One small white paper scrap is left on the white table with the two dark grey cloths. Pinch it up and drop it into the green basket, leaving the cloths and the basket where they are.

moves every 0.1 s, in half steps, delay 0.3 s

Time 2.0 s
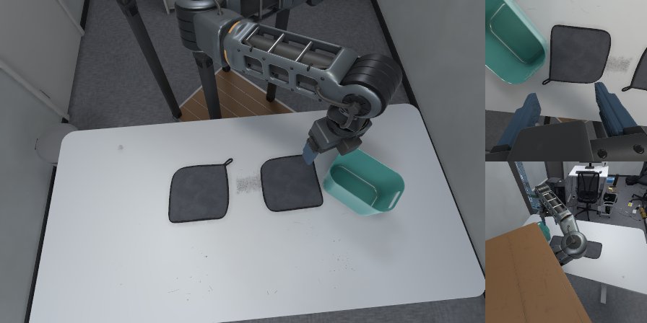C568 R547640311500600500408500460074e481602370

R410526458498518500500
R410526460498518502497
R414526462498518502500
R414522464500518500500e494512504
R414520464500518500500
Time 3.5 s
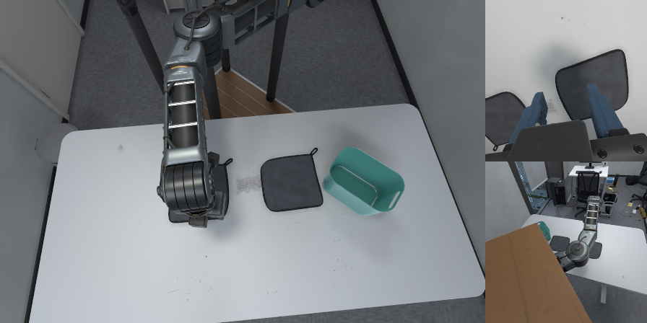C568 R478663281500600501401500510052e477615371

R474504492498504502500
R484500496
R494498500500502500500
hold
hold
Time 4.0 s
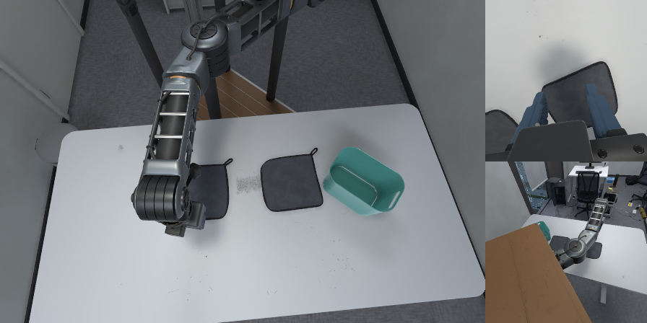C568 R468666277500600500401500517052e481618366

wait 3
R500492504
R500490504
hold
R500496504
hold
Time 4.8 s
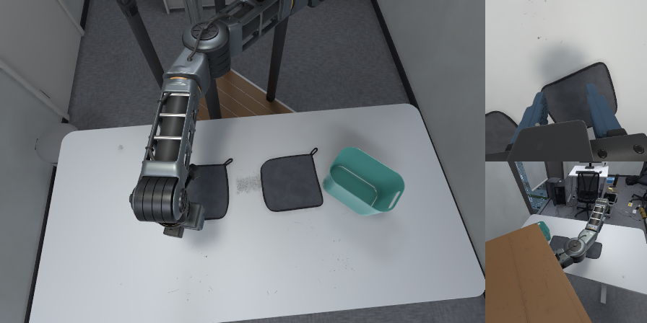C568 R468666277500600500402500518052e482618366

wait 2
R500492500498498500500
R500488498498496502500
R500484496496496502500
R502482492494496502500
R500478490492494504500e502506498
R500472486492492506500e502512496
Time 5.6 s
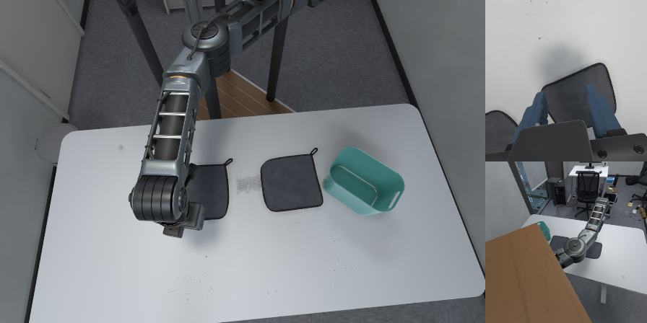C568 R468665277499600499401499516052e482617366

R498468486490492506500e502512496
R496460484488492506500e502506496
R490464486488492508500e502512496
R488454484486492508500e502508496
R482454488486494508500e502512496
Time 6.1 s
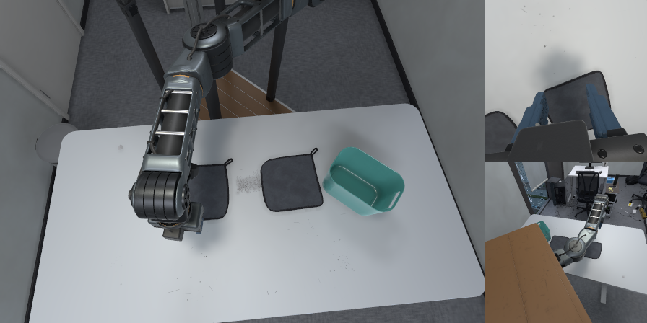C568 R468660273496600493401497511052e483618365

R478448488486496508500e502512496
R470446492484496510500e500514498
R462446498484498510500e500514500
R456452504486502510500e500520498
R450446508486506508500e500516498
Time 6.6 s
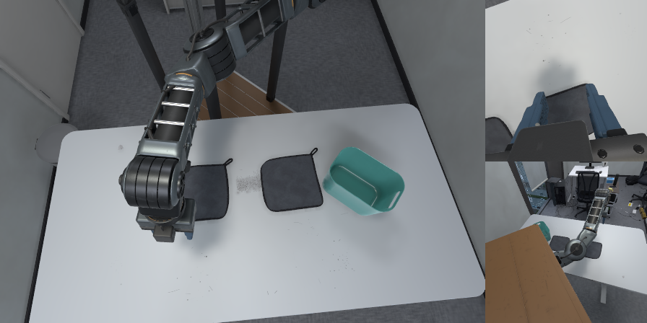C568 R464649268490597480401491505052e483621364

R440450516486508508500e498518500
R430466526488510508500e498526502
R426472534490512506500e500528500
R422474544492516504500e500524500
R418482554494518502500e498522502
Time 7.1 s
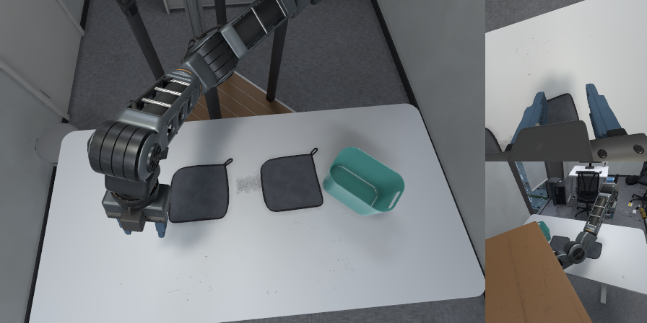C568 R451635269482593468402484509052e483625364

R416498560496520502500
R416508568500520500500
R418518576502522498500
R422536582504522494500
R428544584506522492500e540536470
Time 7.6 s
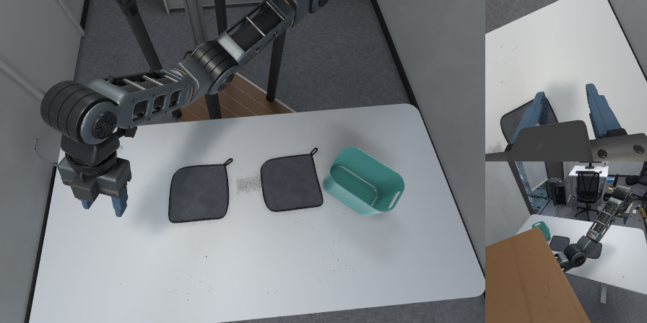C568 R431632281474590465405482524052e482631365

R436550588508522490500e554534456
R442582598512524484500e546540466
R442606610516526482500e520548492
R460582596516522484500e506534500
R474566584514518486500e502524502
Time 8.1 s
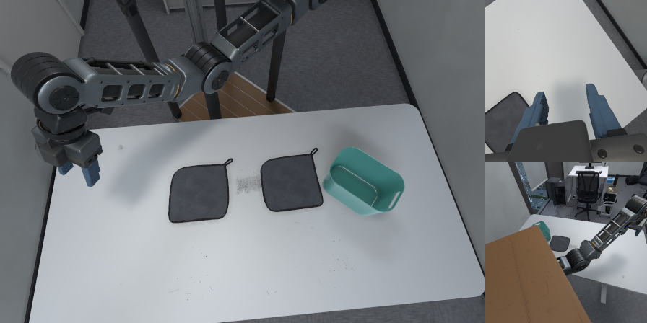C568 R413637299473592471409486540052e480636367

R480568580514516486500e502524504
R486562574514514486500e504518504
R494562568512512484500e502520502
R498556560512510486500e502518502
R502548554510508488500e502516502
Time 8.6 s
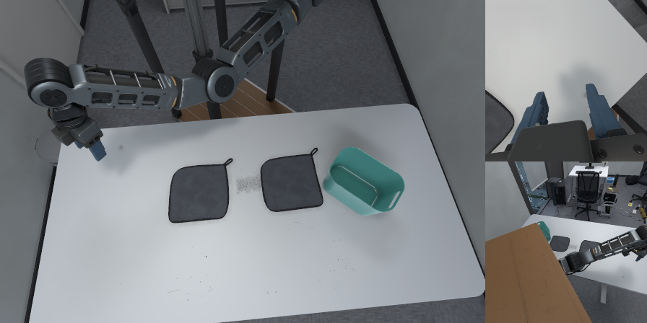C568 R402660324484598487417494555052e483646367

R504540546508508488500
R504534538508506490500e502510502
R504526530506504492500
R504514520504502496500
R500506514502502498500
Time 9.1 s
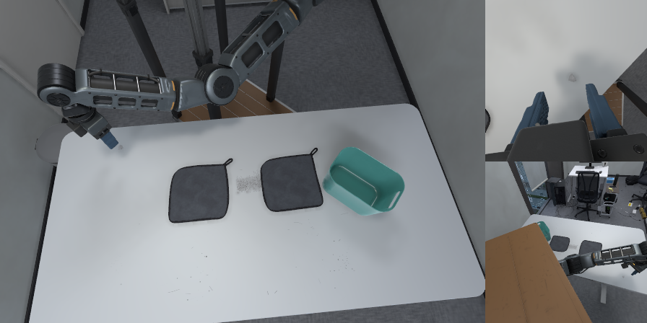C568 R402675339496600497422499562052e483651368

R500500506
hold
hold
hold
Re504492494
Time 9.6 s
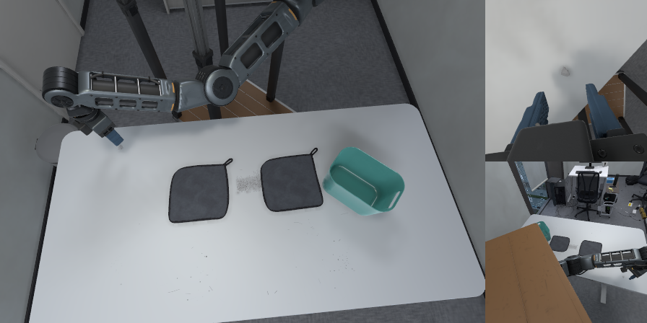C568 R403680343500600500423500564052e483653369

R500500502500500500503
R500504500
R498510500
R498510500500500500496
R498510502
R498508502
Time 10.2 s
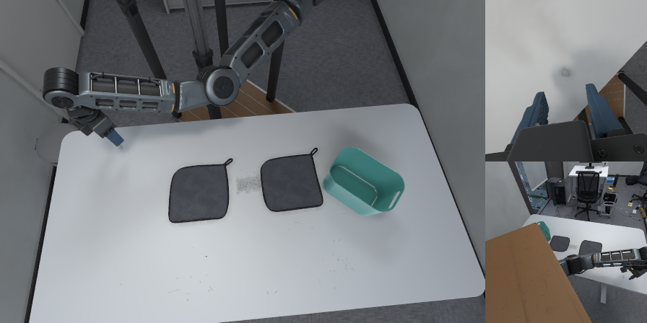C568 R403681343500600500423500564052e484652368

R498508502
R500508500500500500496
R500508502
R498508502
R498508502
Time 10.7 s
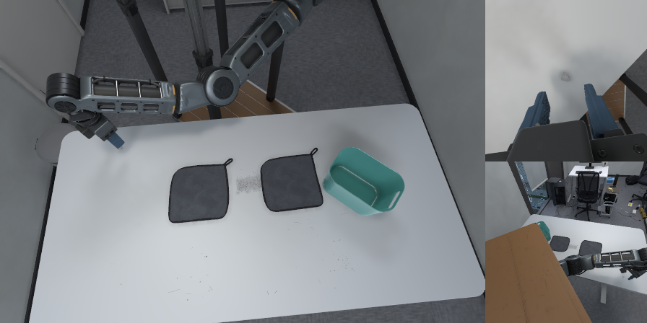C568 R402684343500600500423500564048e484653368

R500508502
R500508502
R500508500500500500503
R500508500
R500508502498500500496
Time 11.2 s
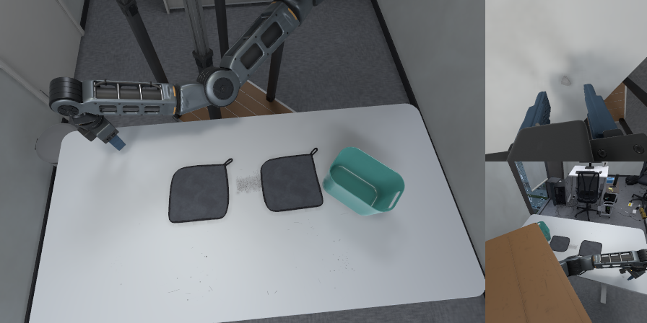C568 R402687342500600500423500564047e484654369

R498508502
R498508502
R498508500500500500500
R500508502500500500492
R500508504
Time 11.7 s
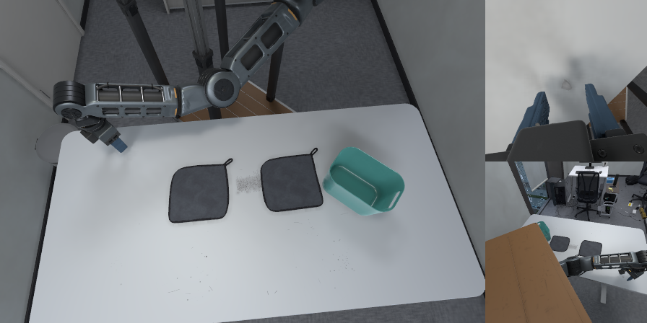C568 R402690342500600500423500564050e484656369

R500510504
R498510504
R498508504
R500506506e504500496
R500506504500500500503
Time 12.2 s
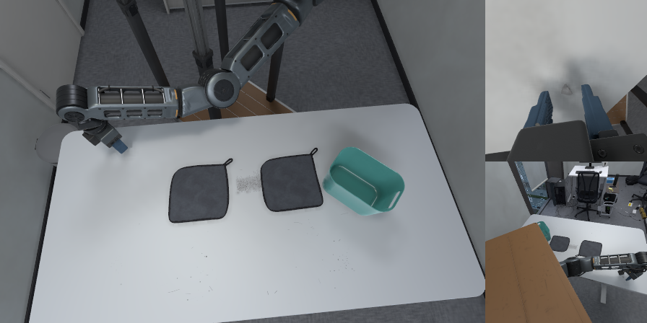C568 R401693342500600500423500564041e484657370

R500504502
hold
hold
R500498502500500500497
hold
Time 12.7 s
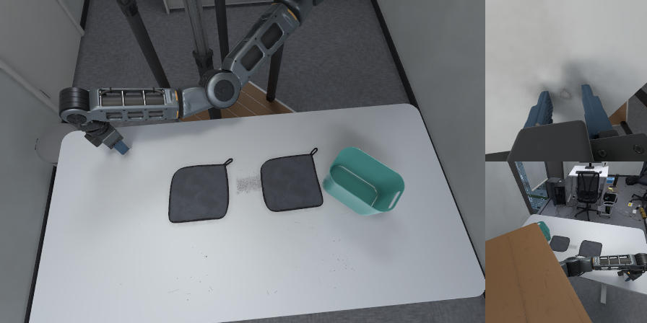C568 R401696342500600500423500564041e484658369

hold
R500496504500500500506
R500496504500500500514
hold
hold
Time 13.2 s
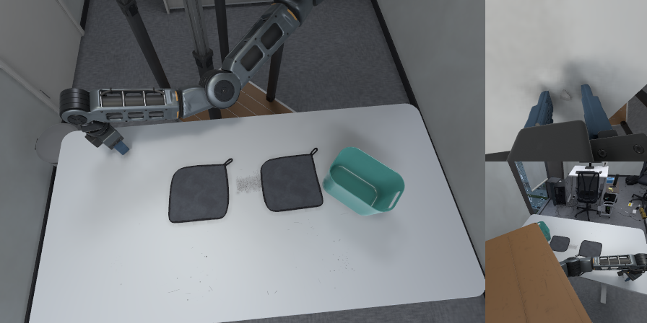C568 R401697342500600500423500564040e484658369

hold
R500498500
R502498500500500500489
R502498500
R500500500
R500500502
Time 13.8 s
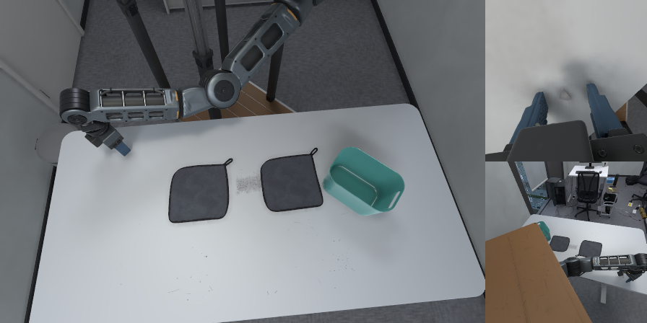C568 R401697342500600500423500564054e484658369

R500496502
hold
hold
hold
hold
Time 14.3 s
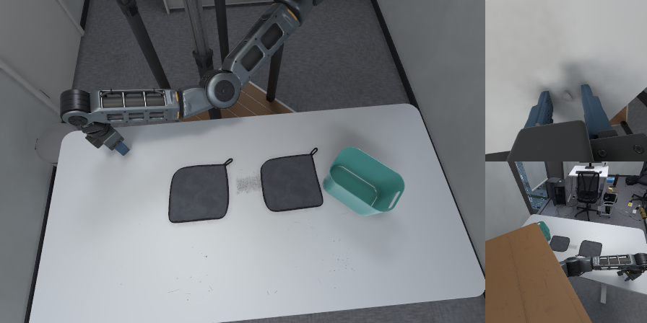C568 R402697342500600500423500564040e485658369

hold
R500498504500500500497
hold
R500496504498500500500
hold
R500496502500500500497
hold
R500496502500500500496
hold
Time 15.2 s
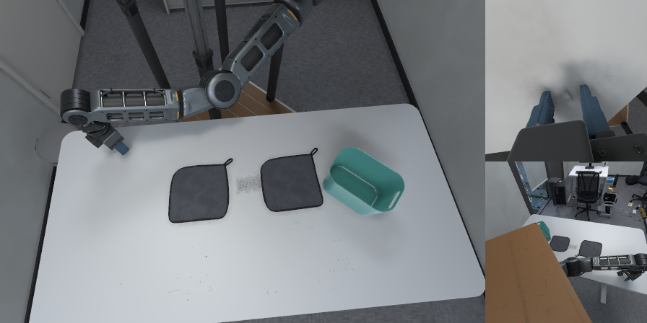C568 R401697342500600500423500564037e485658369

R500498502500500500497
hold
R500496504500500500497
hold
R500496502500500500497
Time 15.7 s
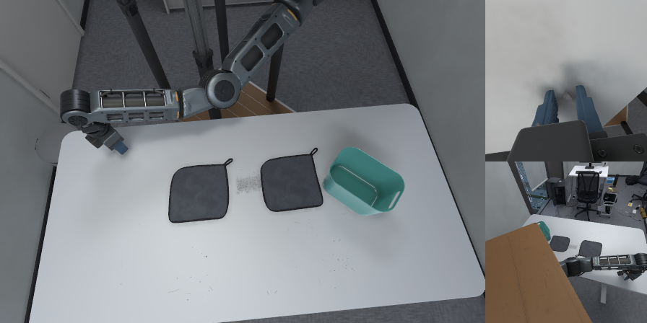C568 R401697342500600500423500564027e485658369

hold
R500496502498500500497
hold
R500498504500500500497
hold
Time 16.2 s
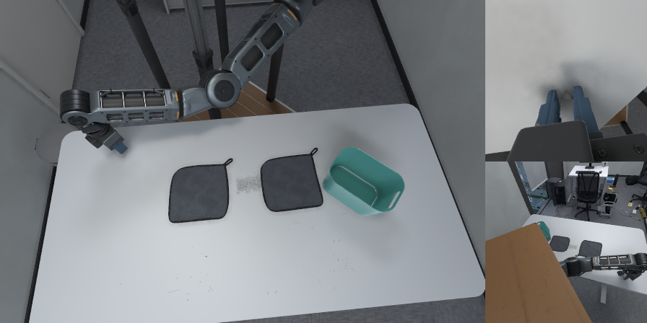C568 R401697342500600501423500564018e485658369

R500496502500500500497
hold
R500498502500500500497
hold
R500498502500500500497
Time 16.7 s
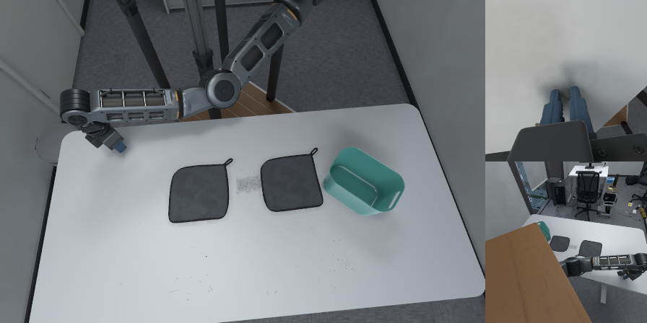C568 R401697342500600500424500564013e485658369

hold
hold
hold
hold
R502490502
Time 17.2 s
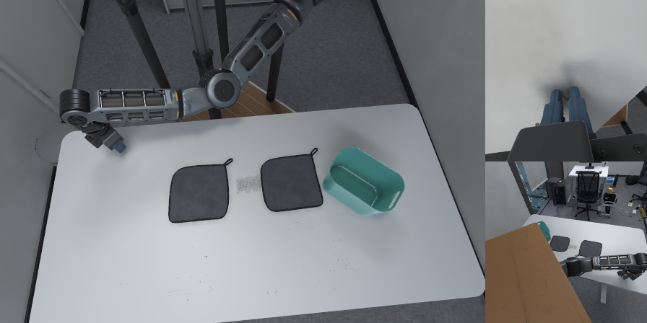C568 R401697342500600500424500564012e484657369

R504480502
R506468502500500500497
R508458502
R512448502
R498508502
hold
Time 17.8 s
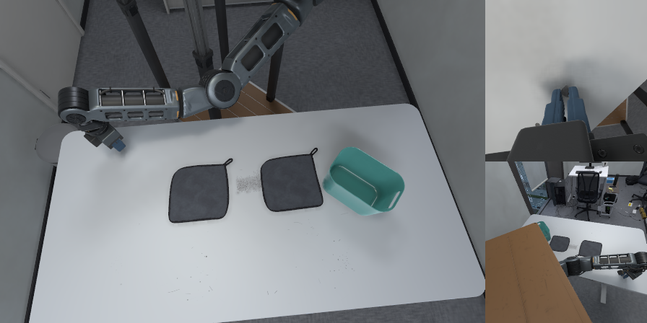C568 R402693342500600501423500564009e485657369

R494520506500500500497
hold
hold
R500498502500500500539
hold
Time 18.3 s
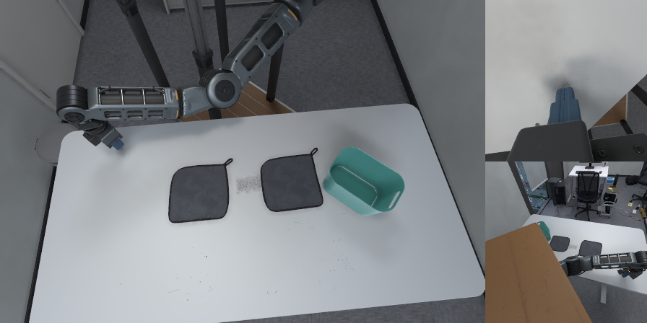C568 R402692342500600501423499564000e485656369

hold
hold
hold
hold
hold
hold
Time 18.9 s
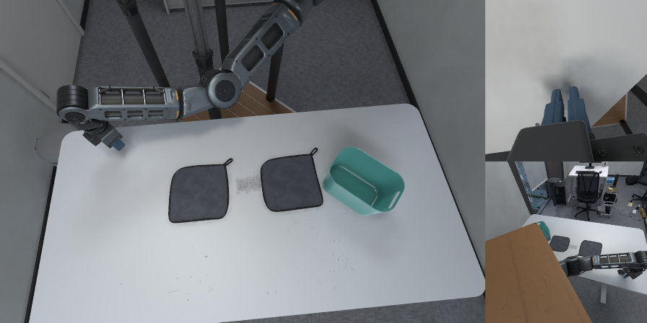C568 R402693342499600501423499564015e485657369

hold
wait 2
R500500502498500498500
R498504502498500498503
R496508502
R496508502
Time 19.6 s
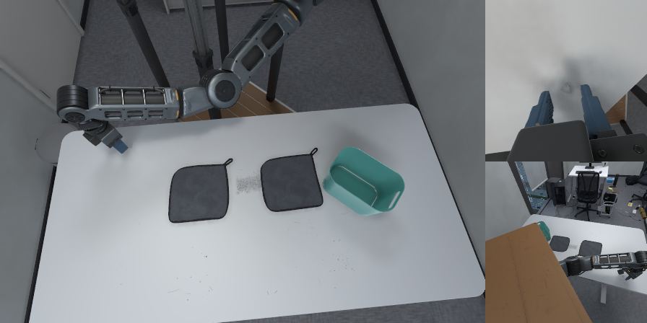C568 R402693342500600501423499564039e485657369

R496508502
R498506502500500500497
R500506502
R500504500
R500502500
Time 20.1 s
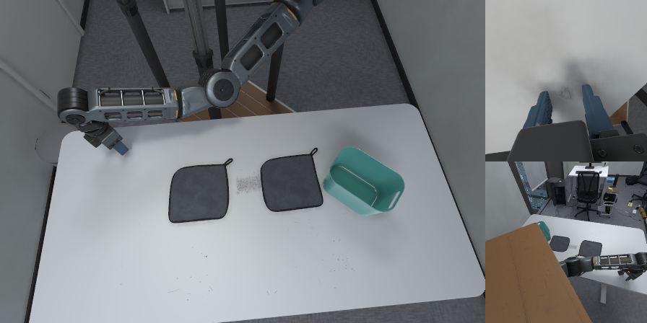C568 R401695341500600500423500564042e484657369

R500500502
R500502504
hold
R502502504
R502504504500500500503
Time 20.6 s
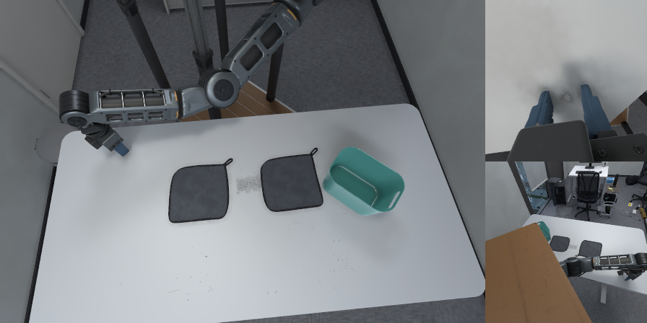C568 R401697341500600500423500564039e484657370

R500496502500500500503
R500496502500500498503
R500496504500500500503
R500498504500500500497
hold
hold
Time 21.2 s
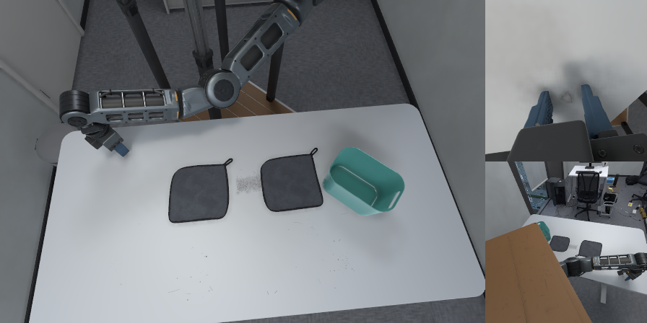C568 R401697341500600500423500564040e484657370

R500496502498500500508
R502498502498500500497
R502500502500500500500
R500502502
R500504502
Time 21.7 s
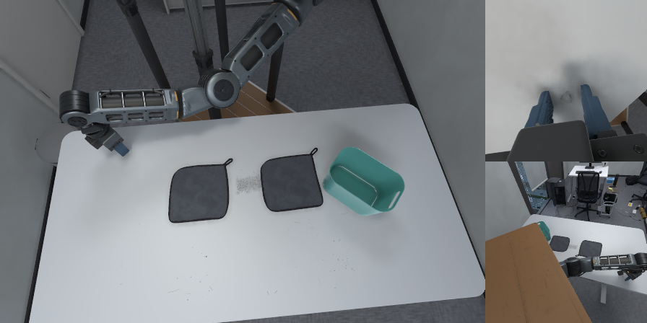C568 R401697341500600500423500564039e484657370

hold
R500502502500500500497
hold
R500502502500500498497
hold
